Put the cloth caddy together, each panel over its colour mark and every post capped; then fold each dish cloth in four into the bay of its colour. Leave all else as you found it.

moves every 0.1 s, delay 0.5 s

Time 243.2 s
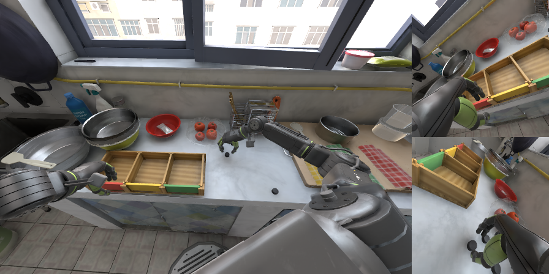C545 R528646362500600499404500530039t515520624i524573625m506574625r490540566l478539560e600592301 L414609296502600501522501402033t515478625i524429626m506429626r490460566l479461560e369551211 E475545

R501505499t500504500i500498500m500498500r500500499 L459485490499493501500
R501505499t500498500i500501500m500499500r500500501 L459485489500493501500
R500503499t500499500l501500500 L462488489500494501500
R500502499i500501500 L467490491500495500500
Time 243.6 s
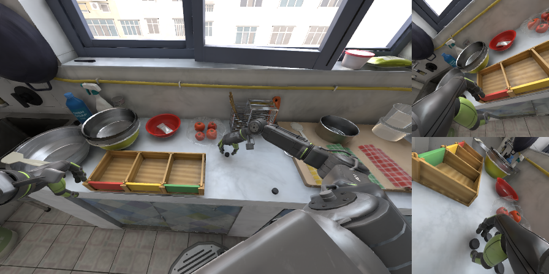C545 R528649362499600500404499530038t516521624i524573625m506574625r490540566l478539560e600594300 L393603291501600501533500406033t515478625i524429626m506429626r490460566l479461560e369552197 E475545

L476493494500496500500
R500500500 L486495496
L494497498500499501500
hold
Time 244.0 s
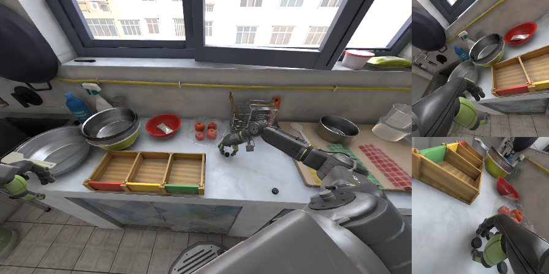C545 R528652362499600500404499530036t515522624i524572625m506573625r490540566l478539559e599595300 L377598288500600500541500409033t515478625i524429626m506429626r490460566l479461560e371553189 E475545

L501498499
hold
hold
hold
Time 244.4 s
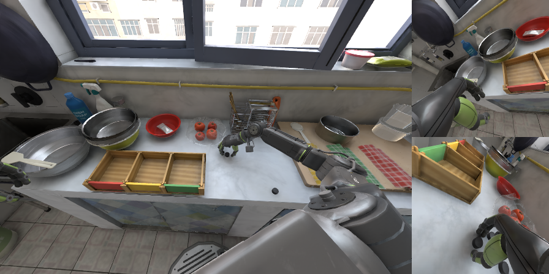C545 R528652362499600500404499530037t515521624i524573625m506573625r490540566l479539559e599595300 L368595285500600500545500411033t515478625i524429626m506429626r490460566l479461560e371553187 E475545

R501499499 L501500499
hold
R501499500
hold
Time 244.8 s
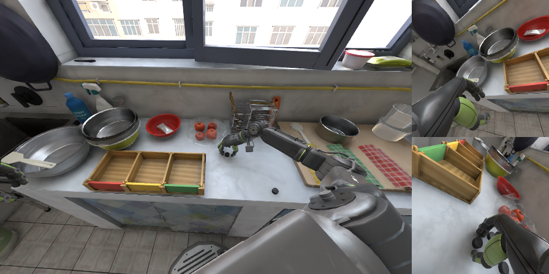C545 R528652362499600500404499529037t515521624i524573625m506573625r490540566l479539559e599595300 L368595285500600500546500411033t515478625i524429626m506429626r490460566l479461560e371553187 E475545

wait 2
Rt500504500i500495500m500496500
hold
Rt500504500i500495500m500496500
Rt500503500i500495500m500496500
Rt500503500i500495500m500496500
Rt500503500i500495500m500496500
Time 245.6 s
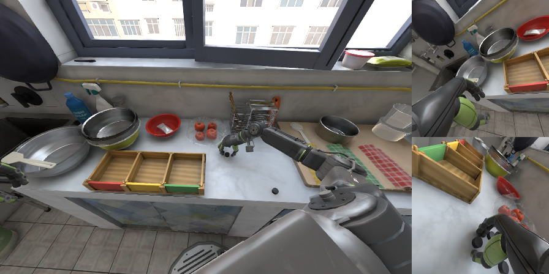C545 R528652363499600500404499530037t515521624i524573625m506572625r490540566l479539559e599595300 L368595285500600500545500411033t515478625i524429626m506429626r490460566l479461560e371553187 E475545

Rt500504500i500495500m500496500
Rt500499500i500497500m500496500
Rt500502500i500499500m499500500 L501499500
Rt500508498i499497499m500499499r500500498l500500499
